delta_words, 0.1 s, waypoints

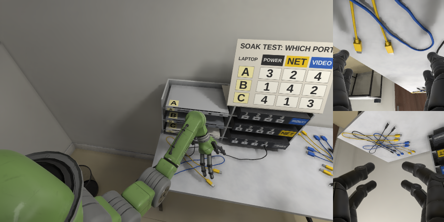R 665 413 121, 53 66 53, -71 0 70, 45, tips 18 -30 146, 18 31 146, -18 31 146, -18 -31 147. L 233 658 362, 43 84 -33, 61 0 79, 126, tips 18 74 147, 18 -74 147, -18 -74 147, -18 74 147. Base. Head 25 41. Camera 1523, 0 66 75, 100 0 0

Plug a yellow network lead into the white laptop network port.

R right 0 close 1t500500500i500500500m500501501r500500500 L right 6 down 8 near 4 tipnear 3 ccw 4 tipright 3 close 22t500486499i500516499m500515499r500486499 B500500500
